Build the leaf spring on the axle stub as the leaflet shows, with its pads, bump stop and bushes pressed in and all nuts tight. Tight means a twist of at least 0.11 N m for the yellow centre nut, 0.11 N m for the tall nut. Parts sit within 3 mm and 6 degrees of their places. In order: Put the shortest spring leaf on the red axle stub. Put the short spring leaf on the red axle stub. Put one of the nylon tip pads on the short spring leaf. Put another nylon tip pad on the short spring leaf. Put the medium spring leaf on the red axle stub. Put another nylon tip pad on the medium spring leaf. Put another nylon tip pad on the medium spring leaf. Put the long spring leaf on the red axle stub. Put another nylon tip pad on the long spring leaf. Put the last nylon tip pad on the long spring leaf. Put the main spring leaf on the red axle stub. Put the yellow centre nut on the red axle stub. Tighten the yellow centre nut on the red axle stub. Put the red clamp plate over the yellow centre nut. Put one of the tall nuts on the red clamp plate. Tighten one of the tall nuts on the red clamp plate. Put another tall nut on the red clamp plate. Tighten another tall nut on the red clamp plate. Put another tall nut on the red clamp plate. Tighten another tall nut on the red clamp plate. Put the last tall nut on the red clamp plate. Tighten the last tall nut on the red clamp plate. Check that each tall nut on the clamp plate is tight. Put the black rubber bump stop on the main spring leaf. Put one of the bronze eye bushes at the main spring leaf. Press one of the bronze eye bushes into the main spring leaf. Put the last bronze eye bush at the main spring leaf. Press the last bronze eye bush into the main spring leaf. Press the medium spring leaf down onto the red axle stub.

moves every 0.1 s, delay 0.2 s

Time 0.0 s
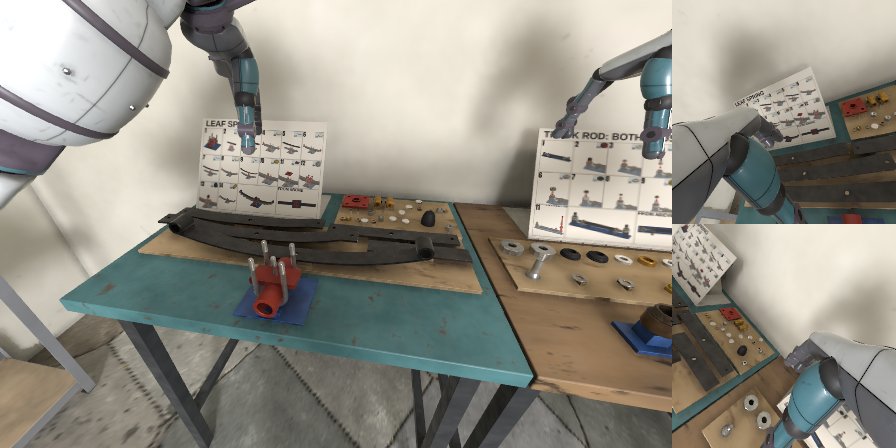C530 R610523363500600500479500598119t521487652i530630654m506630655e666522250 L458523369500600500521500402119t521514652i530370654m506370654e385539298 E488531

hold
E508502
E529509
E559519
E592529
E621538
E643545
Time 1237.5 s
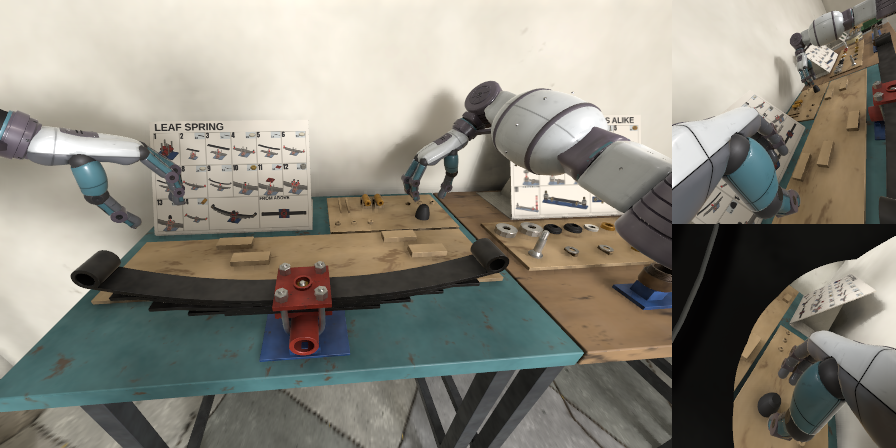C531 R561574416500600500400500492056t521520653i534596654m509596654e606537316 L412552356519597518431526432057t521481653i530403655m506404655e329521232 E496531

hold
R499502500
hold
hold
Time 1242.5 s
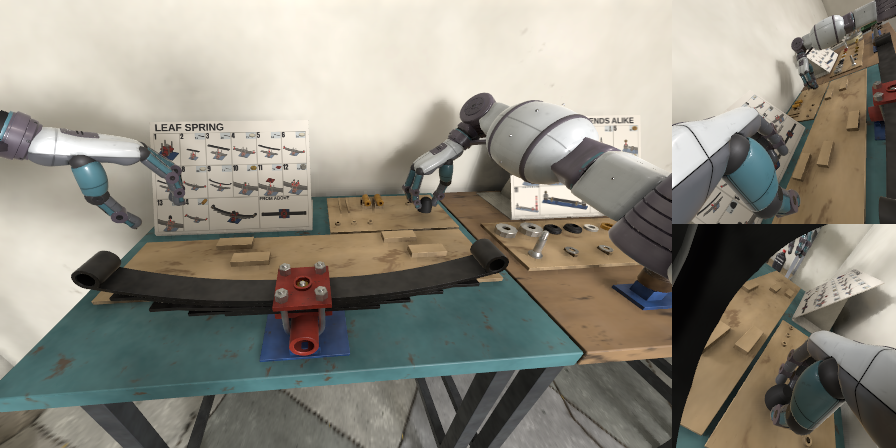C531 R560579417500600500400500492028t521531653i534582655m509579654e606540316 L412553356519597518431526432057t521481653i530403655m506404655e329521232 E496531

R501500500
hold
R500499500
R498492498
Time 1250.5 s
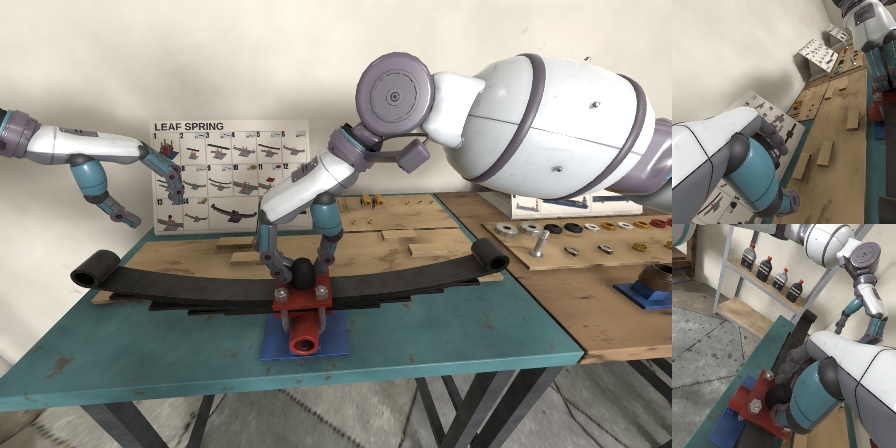C531 R483561324500600500400500492027t521532653i534582655m508578654e617529309 L412552356519596518431526432057t521481653i530403655m506404655e329521232 E496531

hold
hold
R500501500
R500501499
hold
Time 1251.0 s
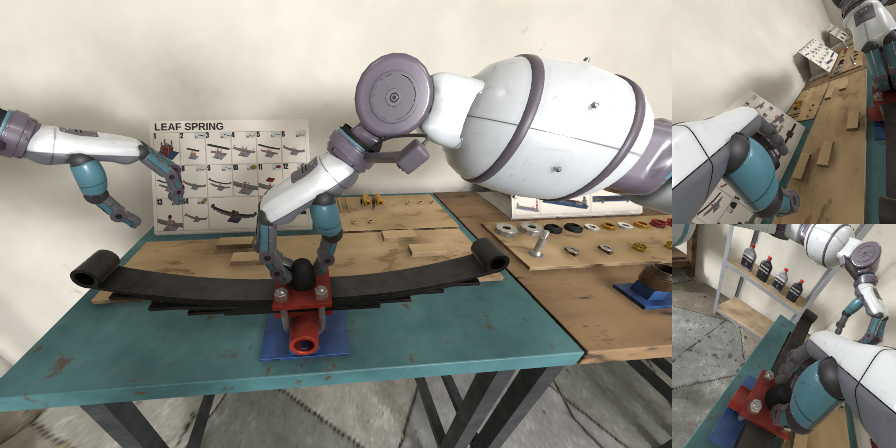C531 R483561324500600500400500492027t521532653i534582655m508578654e617530309 L412552356519597518431526432057t521481653i530403655m506404655e329521232 E496531

hold
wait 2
Rt501518495i499491497m500492496
R500500500t502524493i498488496m500489495
Rt502525493m500488495
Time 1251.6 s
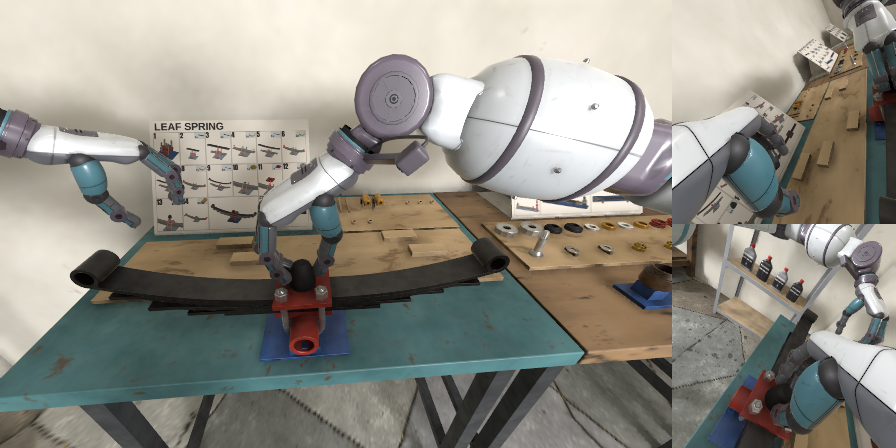C531 R483562324500600500400500492027t521532653i534582655m508578654e617530309 L412552356519597518431526432057t521481653i530403655m506404655e329521232 E496531

R500501500t502523494i498487497
R500502500t501518496i498490498m500490497
R500502500m500490496
R500502500t502519495i498489497
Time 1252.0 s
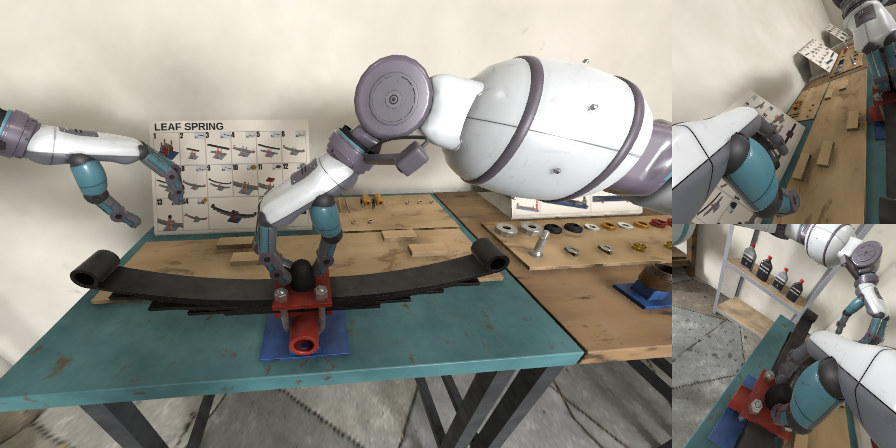C531 R483562324500600500400500492026t521533653i534581655m509578654e617530309 L412552356519597518431526432057t521481653i530403655m506404655e329521232 E496531

R500503501t502522494i498488497m500489495
R501504502t502521494
R501505502t502522494e501498499
R502505502t502525493i498487496m499487495
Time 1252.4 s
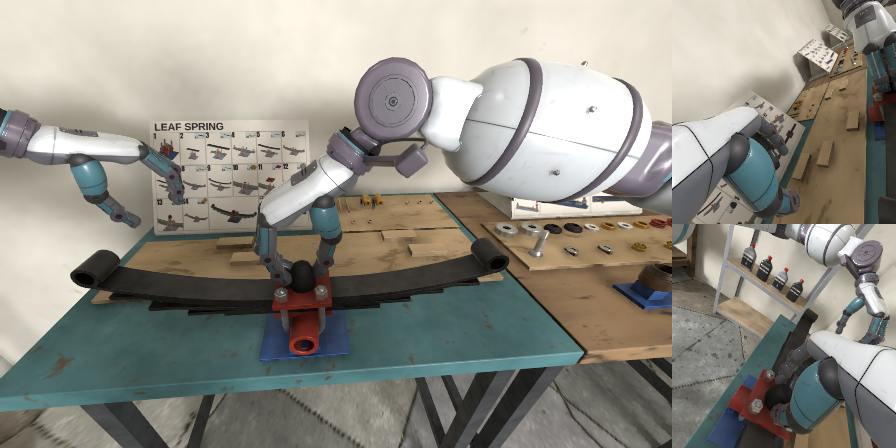C531 R483562324500600500400500492026t521533653i534581655m509578654e617530309 L412552356519596518431526432057t521481653i530403655m506404655e329521232 E496531

R502506503t502526492i498486496
R502507503
hold
hold
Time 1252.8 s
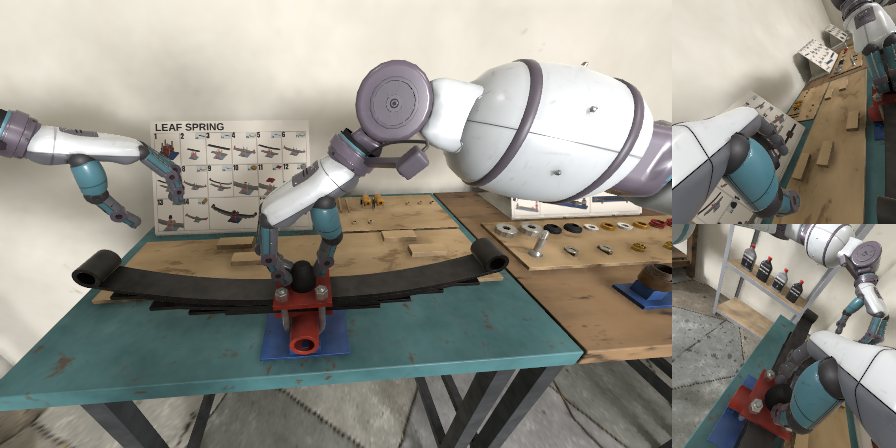C531 R483562325499600500400499492026t521533653i534581655m509578654e618530309 L412552356519596519431526432057t521481653i530403655m506404655e329521232 E496531

R502507503
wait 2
R502506502
R501504501
R500503501
R500502501
R500500500
R500499500500501499500
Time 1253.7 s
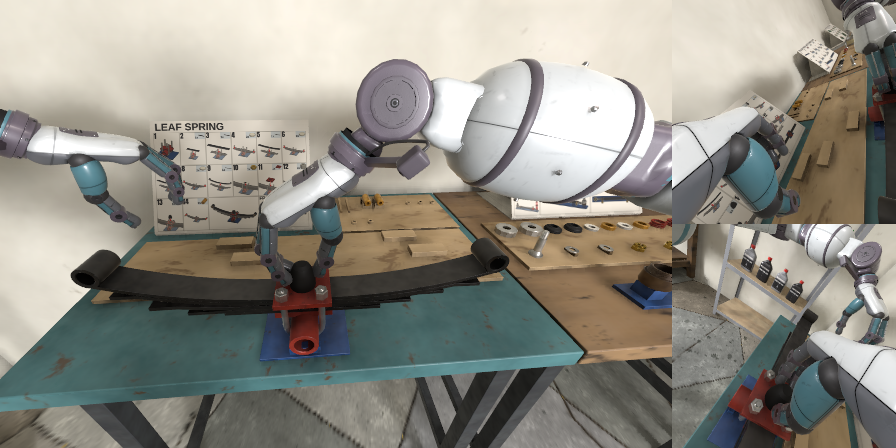C531 R483562324499600500400499492026t521533653i534581655m508578654e618530309 L412552356519596518431526432057t521481653i530403655m506404655e329521232 E496531

R500499499
R499498499
hold
hold
hold
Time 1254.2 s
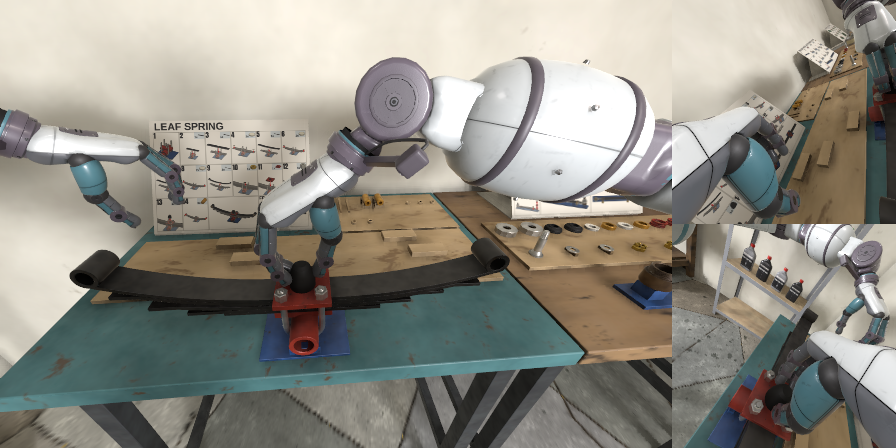C531 R482562324500600500400500492026t521533653i534581655m508578655e617529309 L412552356519597518431526432057t521481653i530403655m506404655e329521231 E496531

R500498500
hold
R500497500
Rt504526492m500487494
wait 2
R500498500t502513497i499493498m500493497
R500499500t499500500i499500500m499500500
Ri500501500m500501500
Rt500499500
R500500500i500501500m500502500
Rt500499500
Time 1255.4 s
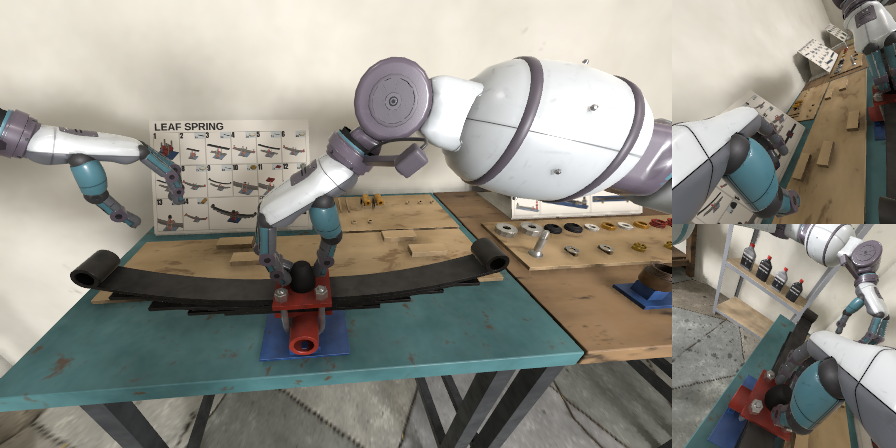C531 R482562324500600500400500492029t520531654i534582655m508579655e617529309 L412552356519597518431526432057t521481653i530403655m506404655e329521232 E496531

Rt500496500i500505500m500506500
Rt501492500i500508500m500513500
Rt501491499i500510499m500518499
Rt501494500m500517499
Rt500498500m500512499
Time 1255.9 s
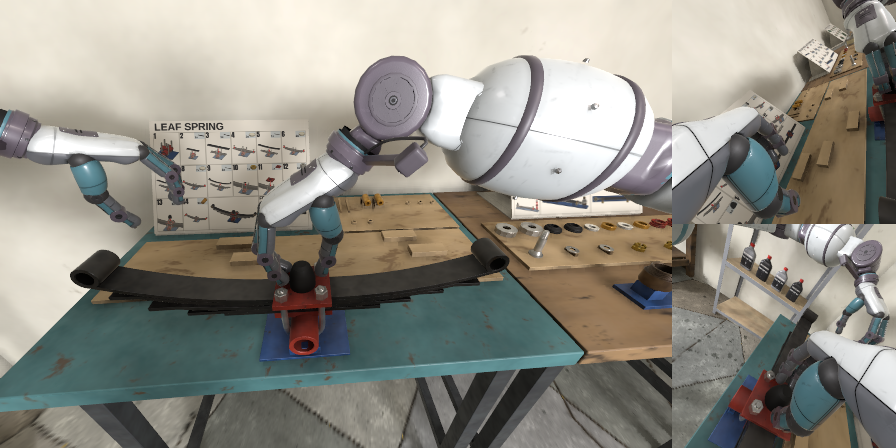C531 R483562324500600500400500492038t521527654i534587655m509585655e617529309 L412552356519597518431526432057t521481653i530403655m506404655e329521232 E496531

R500498501m500502500
R500494500m500495501
R500489499m500493501
R500485499
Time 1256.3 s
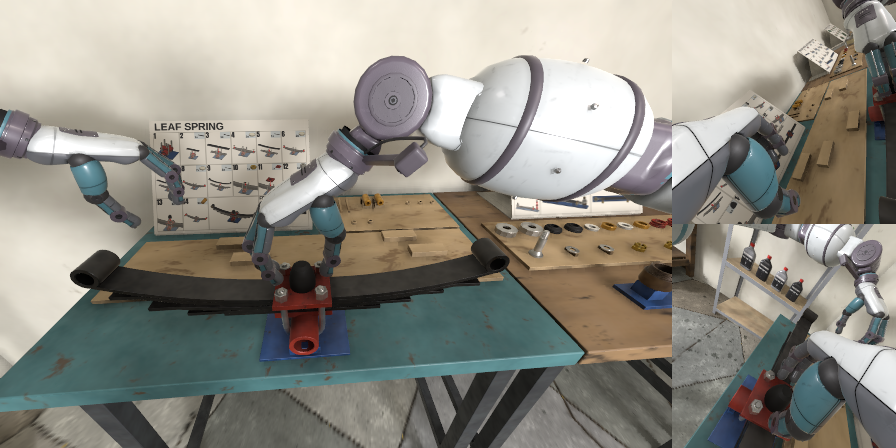C531 R483562324500600500400500493055t521521653i534594654m509601653e617529309 L412552356519597518431526432057t521481653i530403655m506404655e329521232 E496531

R500483499
R500482500e497488500
R499483500
R499486501
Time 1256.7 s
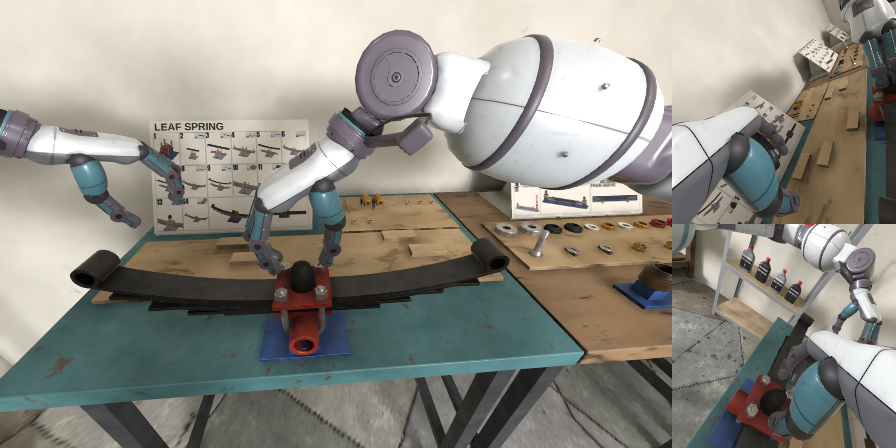C531 R483556324500600500400500493052t521522653i534594654m509594654e616527309 L412552356519597518431526432057t521481653i530403655m506404655e329521232 E496531

R500491501
hold
hold
hold
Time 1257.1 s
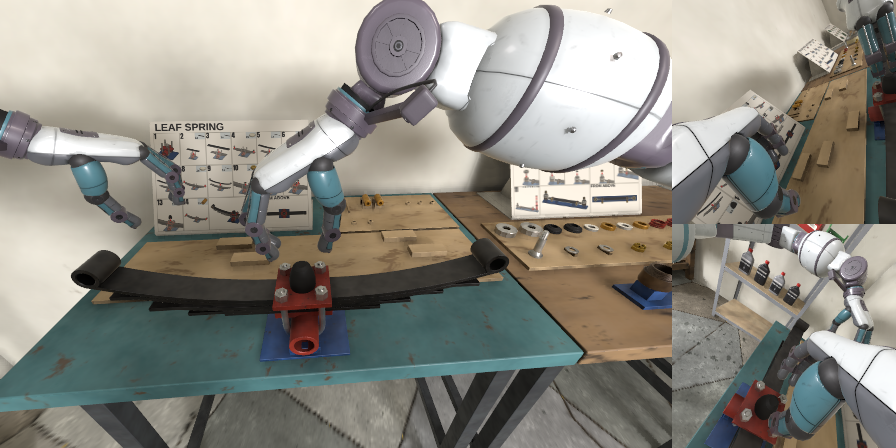C531 R482550324500600500400500493052t521522653i534594654m509594654e616524309 L412552356519597518431526432057t521481653i530403655m506404655e329521232 E496531

Rt500499500i499502501
Rt500493501i497510502m499488494
Rt500481501i495518502m498473478
Rt501472500i493525500m499464456
Rt501473498i492521498m501474449
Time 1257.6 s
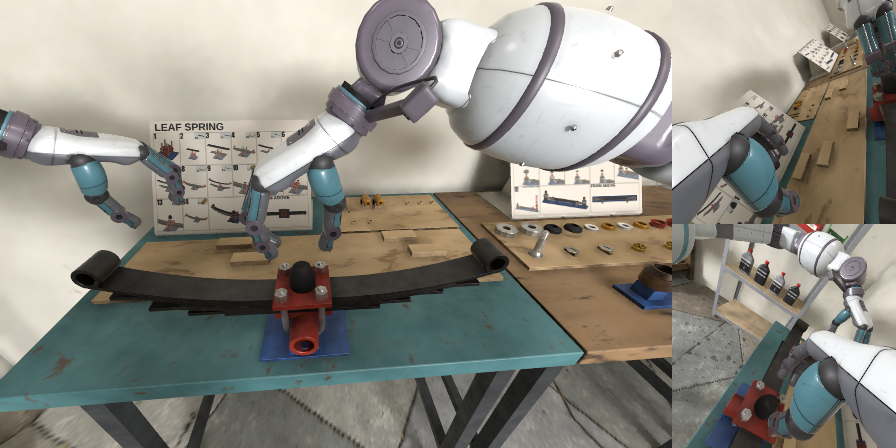C531 R482550324500600500400500493054t521520654i533597655m509592653e616523309 L412552356519597518431526432057t521481653i530403655m506404655e329521232 E496531

Rt500482497i492516497m502488464
Rt500492498i495509497m501497484
Rm500499494
hold
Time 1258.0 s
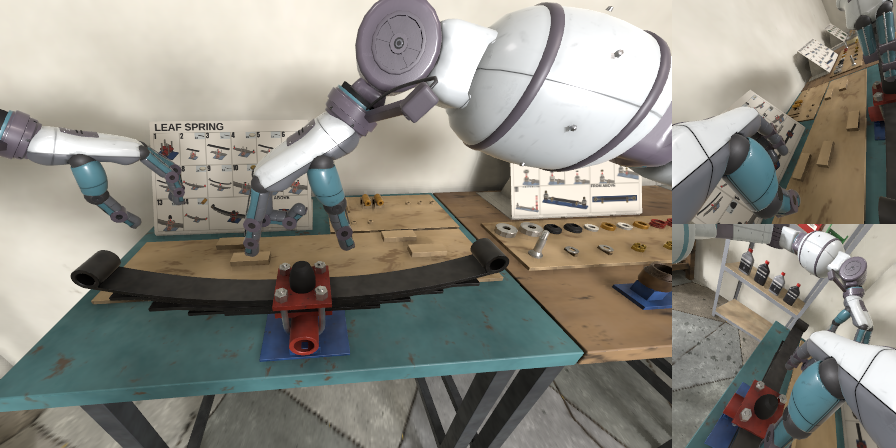C531 R482550324500600500400500493080t522489653i524625654m508555599e616523309 L412552356519597518431526432057t521481653i530403655m506404655e329521232 E496531

R501500502t500503501i500497501
R504501507t500506501i500493501
R507501513501500501500t500509501i500491501
R509501519t500510500i500490500
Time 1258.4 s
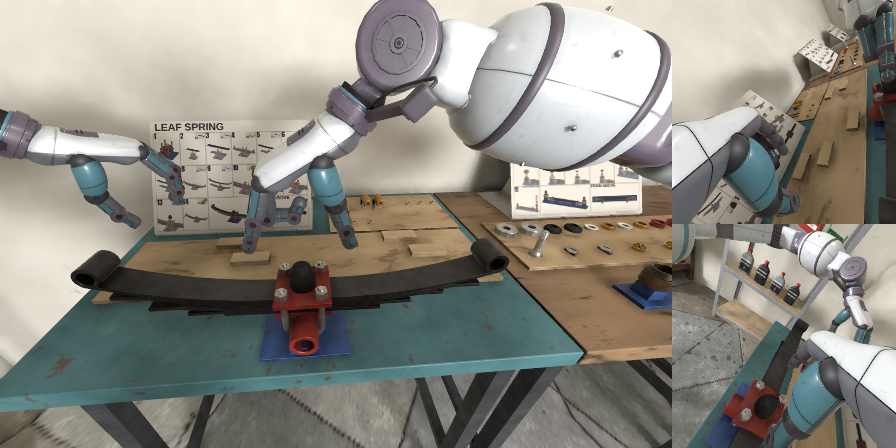C531 R483550324500600500400500493083t522487652i522627653m508554593e616524309 L412552356519597518431526432057t521481653i530403655m506404655e329521232 E496531

R512500524501500502500t500510500i500494499
R514501529502500502500t500511500e509506495
R517501535503501503500t500511500i500496499
R518501540503501503500t500511500i500493499
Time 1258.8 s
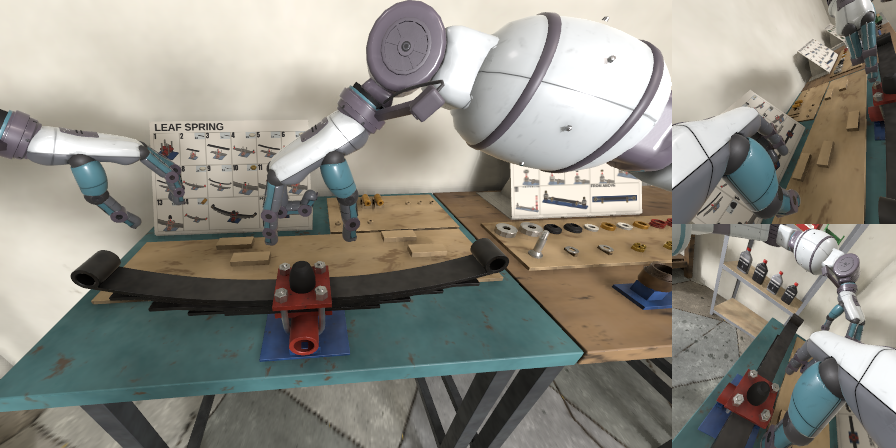C531 R486550332498600501400498492063t522499653i522613656m508554593e618526308 L412552356519596518431526432057t521481653i530403655m506404655e329521232 E496531

R519501543503500503500t500511500i500490500e505508497
R519501544503500503500t500511500i500490500
R520501544503500503500t500510500i500489500
R521502544503501503500t500509500i500489500e501508500
